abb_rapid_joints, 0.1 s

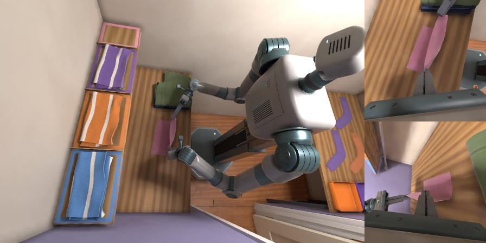R joints -14 1 8 109 63 -71 11, 460 -96 116, 47 77 -43, -15 -41 -90, 2. L joints 4 16 -21 119 26 -97 -38, 467 126 119, 21 -28 -93, -93 -37 -10, 2. Torso joints 939. Base. Camera 584 338 1202, -16 -35 -92, -98 -1 17
T_ROB_R: MoveAbsJ [-13.7,0.7,8.0,108.7,63.3,-70.5,10.9], vmax, fine, tool0;
T_ROB_R: g_MoveTo 2.4;
T_ROB_L: MoveAbsJ [4.0,15.6,-21.2,119.2,26.3,-96.8,-38.0], vmax, fine, tool0;
T_ROB_L: g_MoveTo 2.0;
Set_torso [939.0];
Set_base [0.0,0.0,0.0];

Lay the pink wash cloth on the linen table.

T_ROB_R: MoveAbsJ [-15.1,1.1,7.0,109.8,61.6,-70.9,10.8], vmax, fine, tool0;
T_ROB_R: g_MoveTo 0.0;
T_ROB_L: MoveAbsJ [4.9,16.4,-22.3,116.7,27.6,-96.5,-40.3], vmax, fine, tool0;
T_ROB_L: g_MoveTo 0.0;
Set_base [0.0,0.1,0.0];
